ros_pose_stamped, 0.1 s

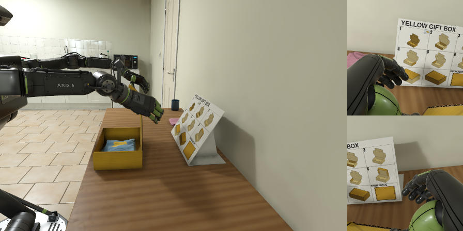R 660 -232 283, 19 69 -70, 97 -26 0, 58, tips 15 10 124, 21 83 125, 4 83 125, -12 84 122, -27 86 109. L 660 245 282, 18 -69 -70, -97 -25 0, 57, tips 15 -10 124, 21 -83 125, 4 -83 125, -13 -83 122, -27 -85 109. Base. Camera 593 -999 511, 21 93 -29, 98 -20 5
right_pose: {position: {x: 0.6596, y: -0.2325, z: 0.2830}, orientation: {x: -0.731, y: -0.561, z: -0.308, w: 0.235}}
right_gripper: {position: 0.0577}
right_thumb: {thumb_x: 0.0151, thumb_y: 0.0105, thumb_z: 0.1241}
right_index: {index_x: 0.0211, index_y: 0.0832, index_z: 0.1250}
right_middle: {middle_x: 0.0041, middle_y: 0.0832, middle_z: 0.1247}
right_ring: {ring_x: -0.0121, ring_y: 0.0838, ring_z: 0.1220}
right_little: {little_x: -0.0273, little_y: 0.0856, little_z: 0.1094}
left_pose: {position: {x: 0.6604, y: 0.2449, z: 0.2819}, orientation: {x: 0.730, y: -0.563, z: 0.307, w: 0.237}}
left_gripper: {position: 0.0575}
left_thumb: {thumb_x: 0.0146, thumb_y: -0.0103, thumb_z: 0.1243}
left_index: {index_x: 0.0208, index_y: -0.0829, index_z: 0.1253}
left_middle: {middle_x: 0.0038, middle_y: -0.0826, middle_z: 0.1252}
left_ring: {ring_x: -0.0127, ring_y: -0.0831, ring_z: 0.1217}
left_little: {little_x: -0.0274, little_y: -0.0852, little_z: 0.1091}
base: {forward: 0.0000, left: 0.0000, turn_left: 0.000}

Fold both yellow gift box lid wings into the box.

right_pose: {position: {x: 0.6390, y: -0.2317, z: 0.2712}, orientation: {x: -0.742, y: -0.538, z: -0.323, w: 0.236}}
right_gripper: {position: 0.0581}
right_thumb: {thumb_x: 0.0152, thumb_y: 0.0105, thumb_z: 0.1241}
right_index: {index_x: 0.0210, index_y: 0.0839, index_z: 0.1252}
right_middle: {middle_x: 0.0041, middle_y: 0.0837, middle_z: 0.1247}
right_ring: {ring_x: -0.0121, ring_y: 0.0839, ring_z: 0.1220}
right_little: {little_x: -0.0272, little_y: 0.0848, little_z: 0.1092}
left_pose: {position: {x: 0.6483, y: 0.2220, z: 0.2711}, orientation: {x: 0.730, y: -0.554, z: 0.318, w: 0.242}}
left_gripper: {position: 0.0572}
left_thumb: {thumb_x: 0.0147, thumb_y: -0.0109, thumb_z: 0.1243}
left_index: {index_x: 0.0208, index_y: -0.0827, index_z: 0.1251}
left_ring: {ring_x: -0.0127, ring_y: -0.0833, ring_z: 0.1218}
left_little: {little_x: -0.0272, little_y: -0.0849, little_z: 0.1090}
base: {forward: 0.0001, left: 0.0001, turn_left: 0.000}
